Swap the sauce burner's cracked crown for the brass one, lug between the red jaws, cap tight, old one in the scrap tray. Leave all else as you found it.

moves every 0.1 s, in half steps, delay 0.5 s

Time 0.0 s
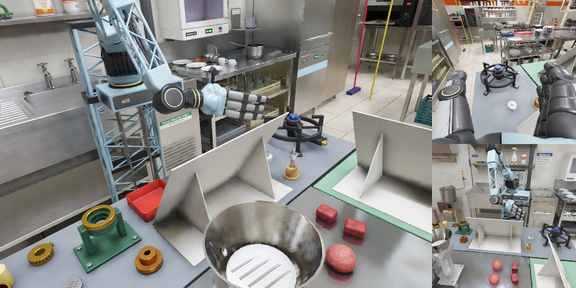C529 R521581480586519547546508412152t500408676i530590678m500590678r470590678e412468482

hold
E491501
E469503
E436507
E403510
E375513
E359515
E355515
E365514
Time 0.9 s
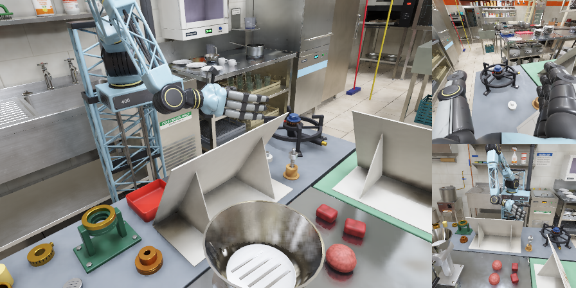C529 R521581480586519547546508412152t500408676i530590678m500590678r470590678e412468482

E387512
E420508
hold
hold
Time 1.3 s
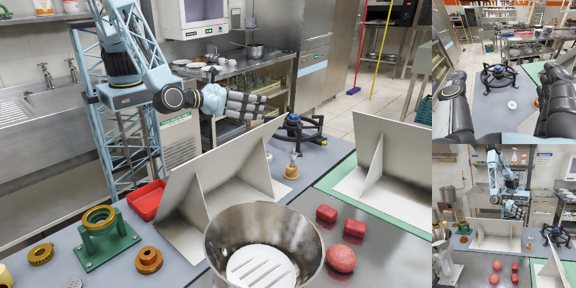C529 R521581480586519547546508412152t500408676i530590678m500590678r470590678e412468482

hold
hold
hold
hold
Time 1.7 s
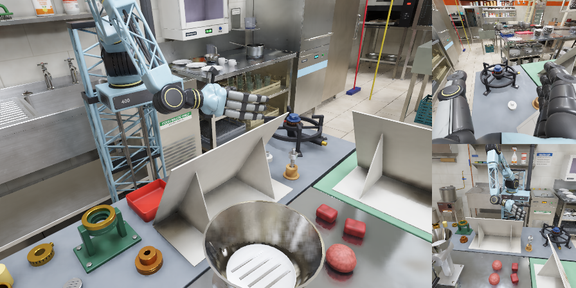C529 R521581480586519547546508412152t500408676i530590678m500590678r470590678e412468482

hold
R507504509507496509500t500502500i500498500m500498500r500498500
R514512520516492521500t500503502i500498501m500498501r500498501
R525520532524486534500t500514505i500493503m500493503r500493503
R530524541530484547500t500502500i500498500m500498500r500498500
R533526544532486554500t500503498i500496499m500496499r500496499
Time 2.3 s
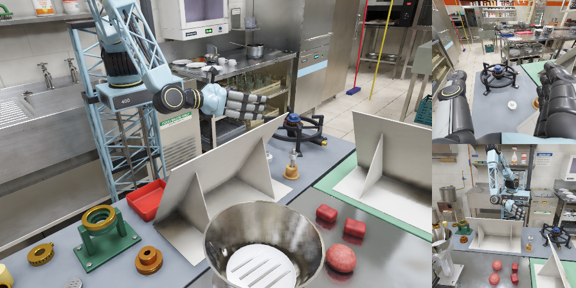C529 R521581480586519547546508412152t500408676i530590678m500590678r470590678e412468482

R533526544528488557500t500502497i500495498m500495498r500495498
R532528541523492561500t500507498i500492499m500492499r500492499
R532528541518494564500t500508499i500490499m500490499r500490499
R533526539513498564500t500508499i500490499m500490499r500490499
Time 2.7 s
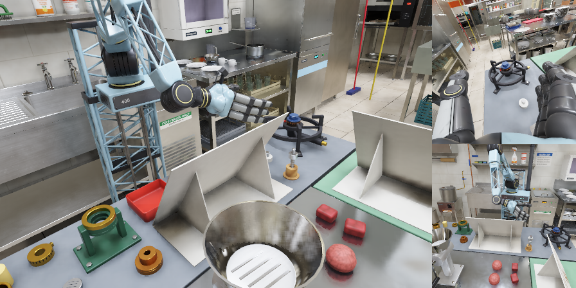C529 R524584486578527556549529418148t500415679i530586680m500586680r470586680e417468483

R531526537507504564500t500507500i500490500m500490500r500490500
R532522535502508565500t500506500i500490500m500490500r500490500
R535518534496512564500t500507499i500489500m500489500r500489500
R536516530491514561500t500507499i500489500m500489500r500489500
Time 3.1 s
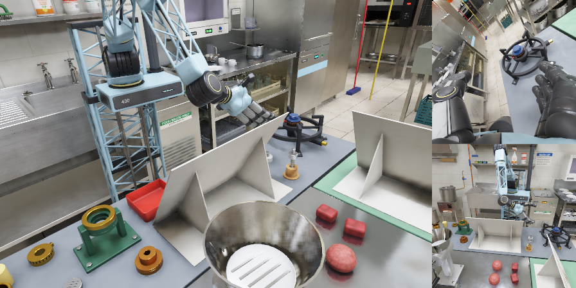C529 R530591495558544569534564431135t500420677i530578678m500578678r470578678e431469488

R539510529486518557500t500508499i500489500m500489500r500489500
R537504526482522555500t500509500i500489500m500489500r500489500
R539500527478524549500t500509500i500488500m500488500r500488500
R542500526475528546500t500510500i500488500m500488500r500488500
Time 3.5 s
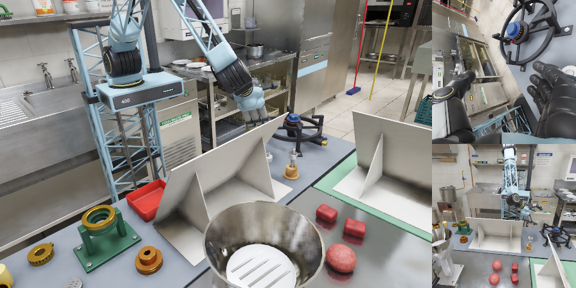C529 R536596503534562571498576435114t500428676i530565678m500565678r470565678e446469498

R544498524473530541500t500510500i500488500m500488500r500488500
R549496524468532535500t500510500i500488500m500488500r500488500
R551498525466536530500t500510500i500495500m500495500r500495500
R553502525463538525500t500511500i500495500m500495500r500495500
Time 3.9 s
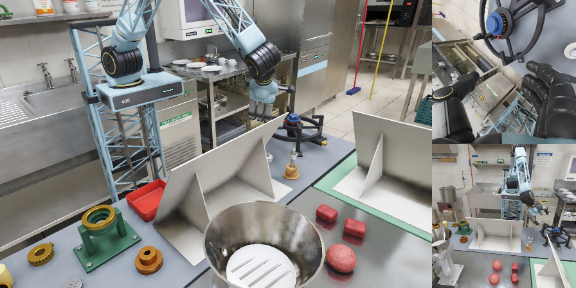C529 R544599509513579560459560431091t500437676i530551678m500551678r470551678e460468513

R554508526464540519500t500512500i500496500m500496500r500496500
R556512527463540514500t500512500
R560520528462542510500t500504500i500497500m500497500r500497500e547526602
R563524531464542506500i500499500m500499500r500499500e548536602
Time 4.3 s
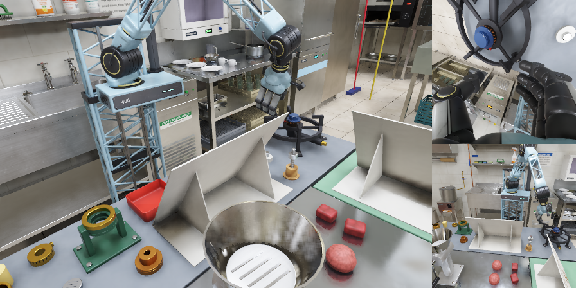C529 R553599513500591541430529435066t500448676i530537678m500537678r470537678e470468529

R556524528470536506500t500502500e543540581
R540520519479526505500i500499500m500499500r500499500
R519512507489514502500t500513497i500494499m500494499r500494499
Rt500501500i500501500m500501500r500501500
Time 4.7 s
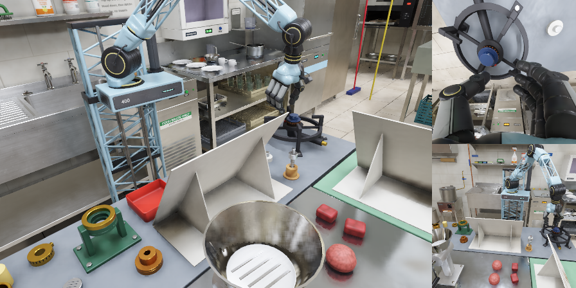C529 R565601518495599516411503455049t500460676i530533678m500533678r470533678e479471547

Rt500501500i500501500m500501500r500501500
Rt500498501i500503500m500503500r500503500
R500500500
Ri500501500m500501500r500501500
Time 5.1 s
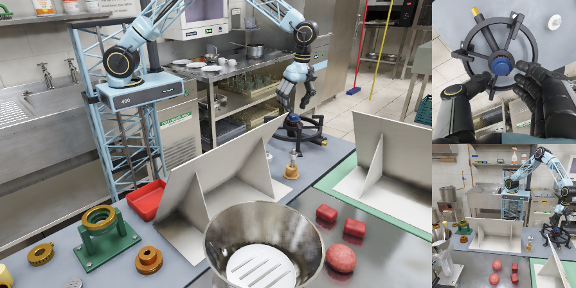C529 R576605522492600499403492478046t500462676i530532678m500532678r470532678e488479564

R498500499
R499504497
R501506496
R501506496
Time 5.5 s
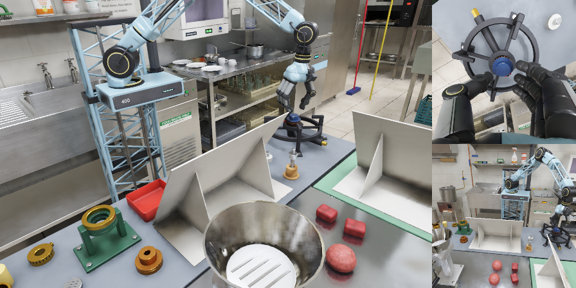C529 R576606523492600498403492478043t500465675i530532678m500532678r470532678e489480566

R499506497
R498508499
R500510500
R500512500
R500512500
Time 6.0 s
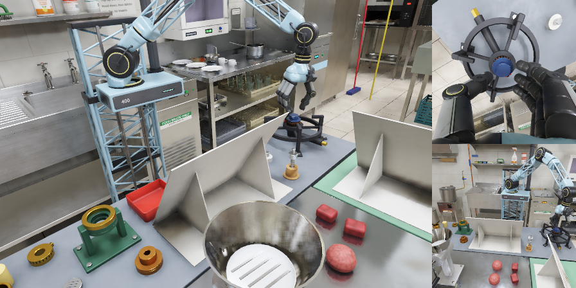C529 R576606522492600498403492478044t500465676i530532678m500532678r470532678e489480565

R498510499
R500510500
R500510500
R500512500
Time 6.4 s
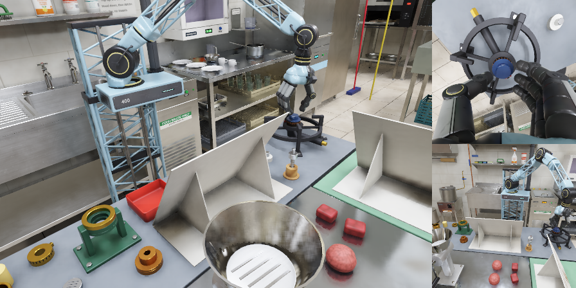C529 R576608522492600498403492478044t500465676i530532678m500532678r470532678e490481565

R498512499
R498512499
R500510500
R499510502
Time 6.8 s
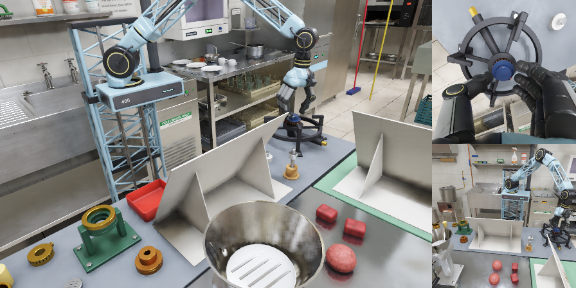C529 R576611522492600498403492478044t500465676i530532678m500532678r470532678e491482565

R499510502
R500512500
R501512498
R498512499
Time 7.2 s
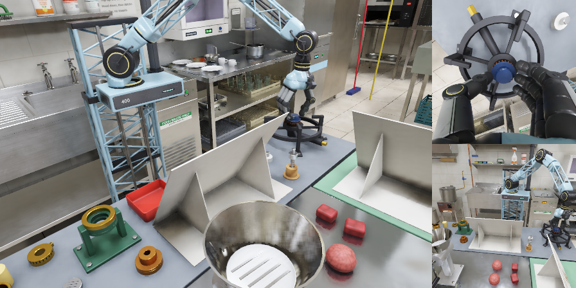C529 R576613522492600498403492478044t500465676i530532678m500532678r470532678e492483565

R498498499
hold
hold
hold
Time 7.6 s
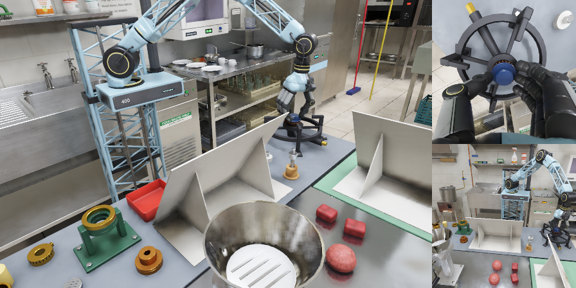C529 R576616522492600498403492478044t500465676i530532678m500532678r470532678e492484565

hold
Rt500501500
Rt500500501i500498500m500498500r500498500
R502498501t500499500i500495500m500495500r500495500
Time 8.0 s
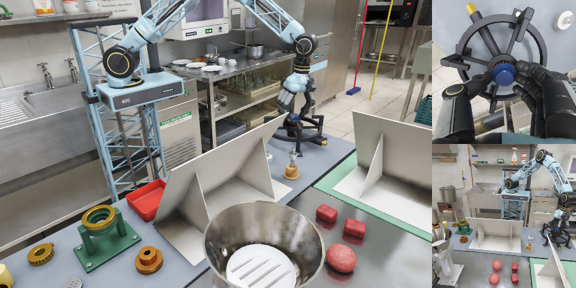C529 R576616522492600498403492478045t500465676i530532678m500533678r470532678e493484565

R506498502i500491500m500491500r500491500
R511500504i500489500m500501500r500489500
R514502503i500489501r500489501
Rt500509498i500499499m500493498r500499499
R506502502501486498500t500521494i500494496m500484496r500495496
R504502506501448498500t500530489i500488494m500478494r500488494
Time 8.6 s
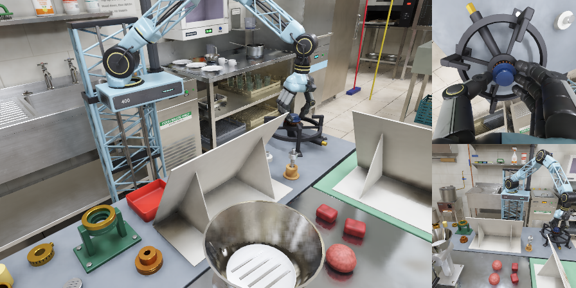C529 R576616522492600498403492478044t500464676i530529678m500532678r470529678e493485565

R503498510501414498500
R502498511501400498500t500516494r500489496
R500498511501400498500
R499498510501400498500
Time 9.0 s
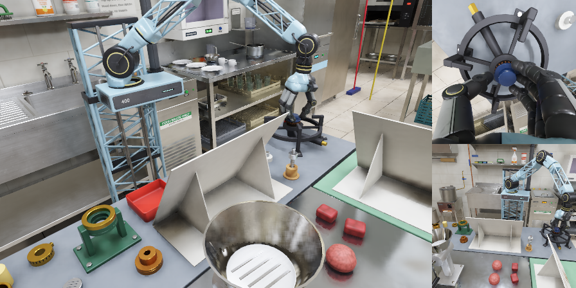C529 R577616522492600498403491477045t500468675i530524679m500536679r470523678e494486565

R497498508501400498500
R495498507503400499500
R496498505502402501500
R494498504502404501500
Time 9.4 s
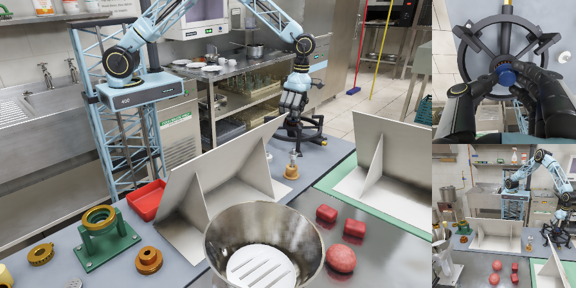C529 R577616523494600494434491426033t500478672i530523677m500535679r470523677e491483562

R495498502501404498500
R496498501500404500500
R496498501502406501500
R496498499502408501500
